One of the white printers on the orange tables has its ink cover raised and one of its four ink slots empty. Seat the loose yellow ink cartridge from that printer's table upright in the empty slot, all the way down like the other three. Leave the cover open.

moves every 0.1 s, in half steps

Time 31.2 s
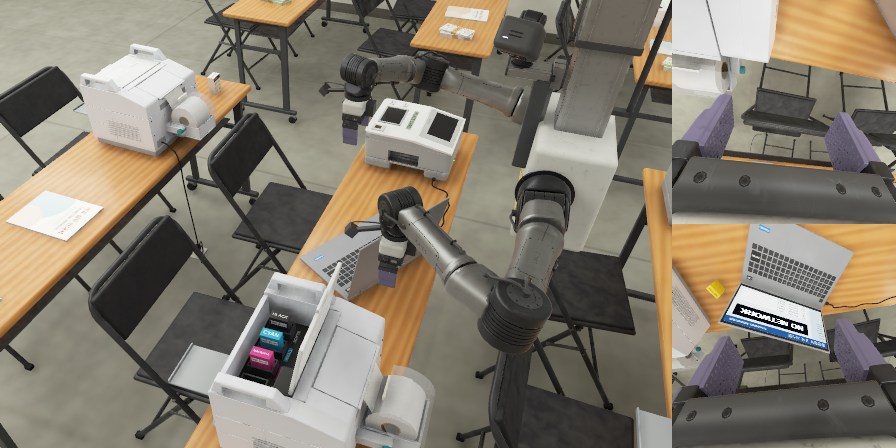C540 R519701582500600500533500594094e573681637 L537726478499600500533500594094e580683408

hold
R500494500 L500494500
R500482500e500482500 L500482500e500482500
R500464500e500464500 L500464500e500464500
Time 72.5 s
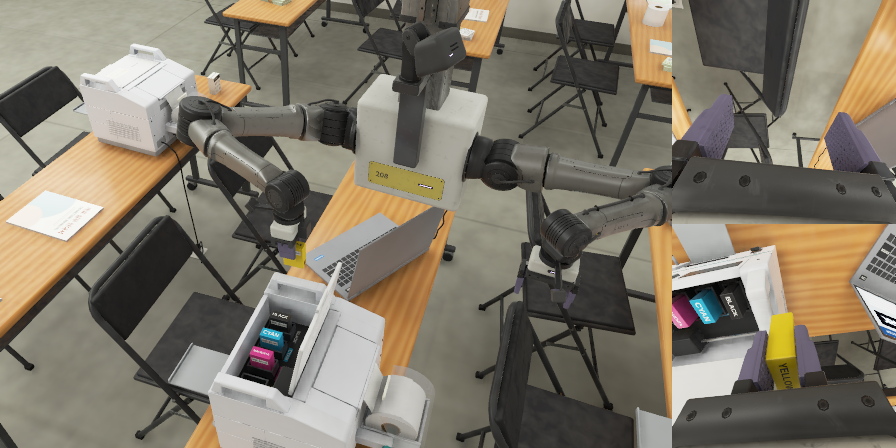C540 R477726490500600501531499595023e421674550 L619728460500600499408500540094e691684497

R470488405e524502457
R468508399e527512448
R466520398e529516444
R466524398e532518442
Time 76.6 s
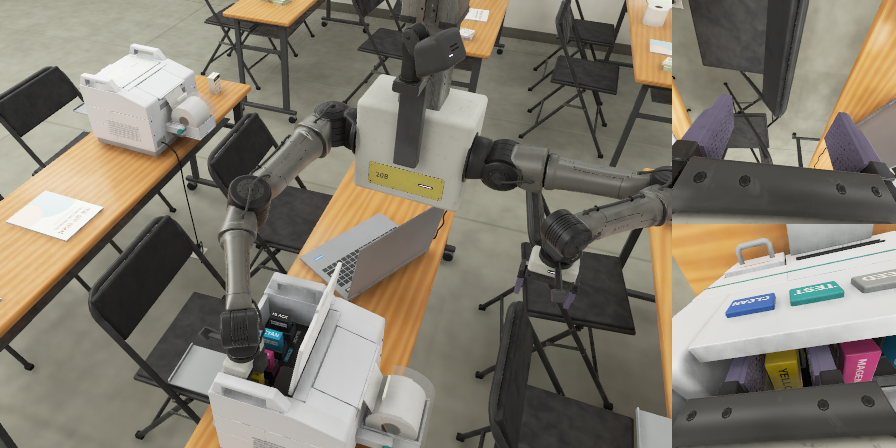C540 R457767431500600501531499595040e453705511 L619728460500600499408500540094e691684497

R500476500
R500448500
R499422498
R498410501
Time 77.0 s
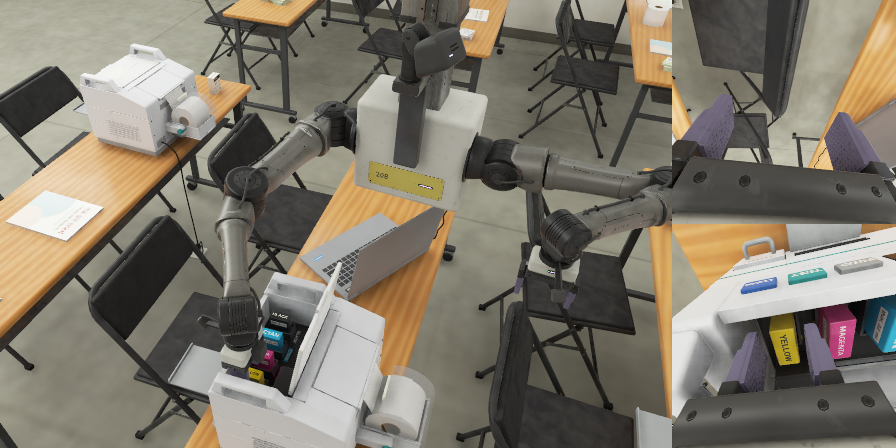C540 R456755431500600501531499595040e452699511 L619728460500600499408500540094e691684497

R501402502
R500402500
R502416499
R502438499
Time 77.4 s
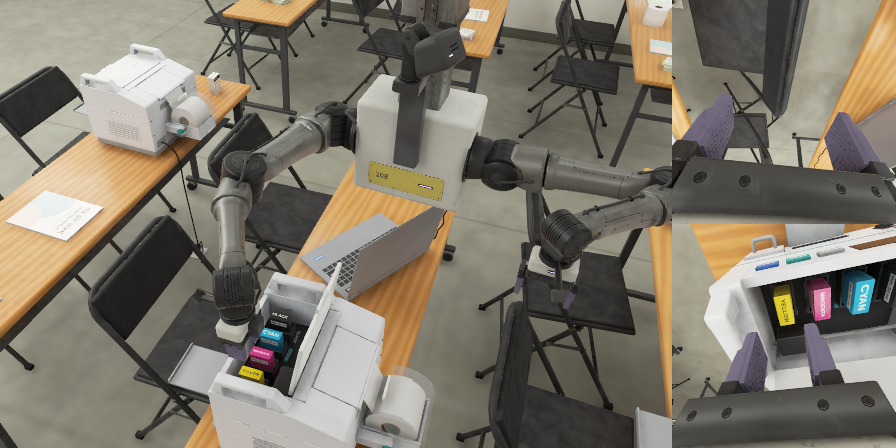C540 R457737431500600501531499595040e451689512 L619728460500600499408500540094e691684497

R503468500
R500490500
R500500500
R500500500
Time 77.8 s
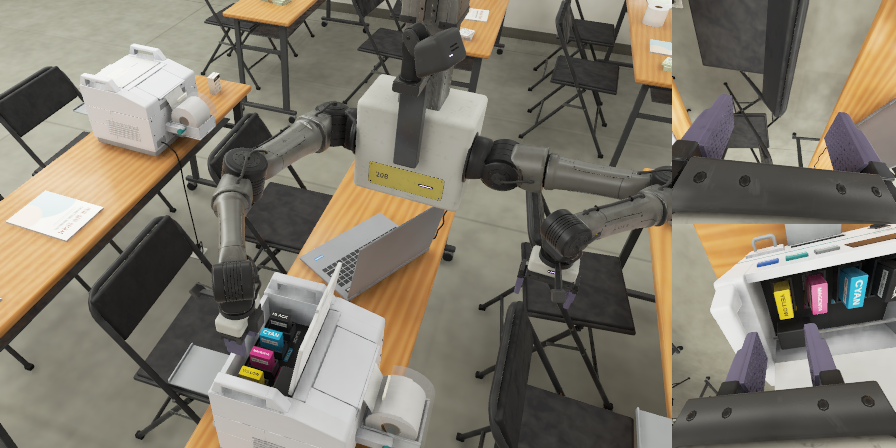C540 R457733431500600501531499595040e452687512 L619728460500600499408500540094e691684497

hold
hold
hold
hold
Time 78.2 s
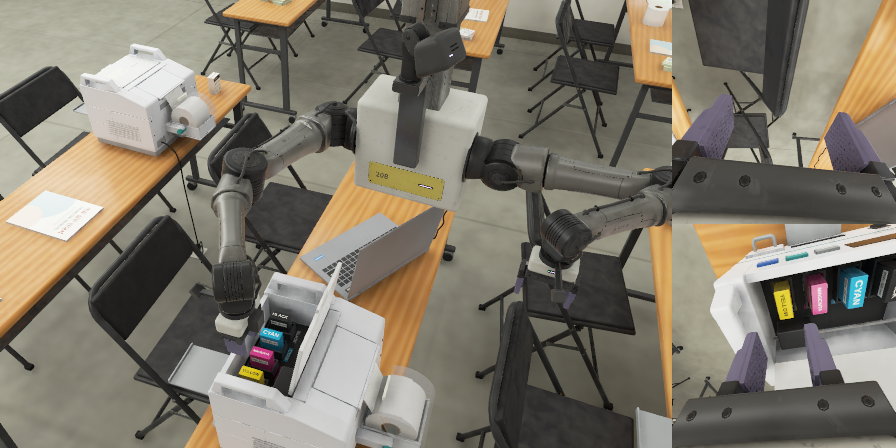C540 R457733431500600501531499595040e452687512 L619728460500600499408500540094e691684497

hold
hold
hold
hold
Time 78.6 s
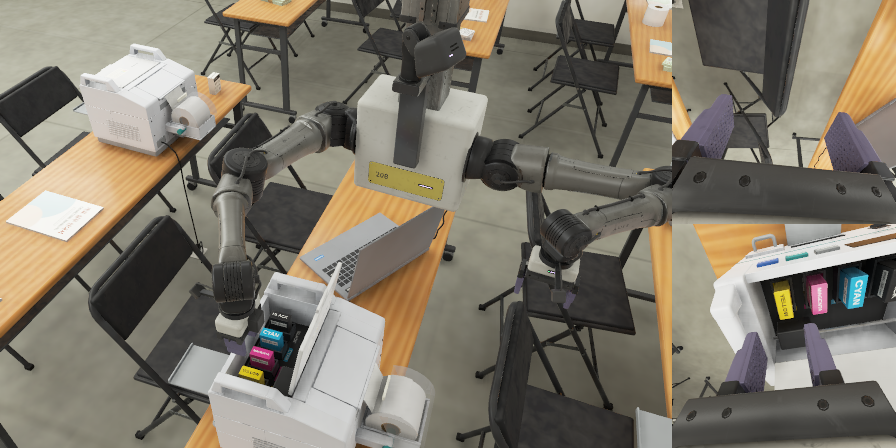C540 R457733431500600501531499595040e452687512 L619728460500600499408500540094e691684497

done
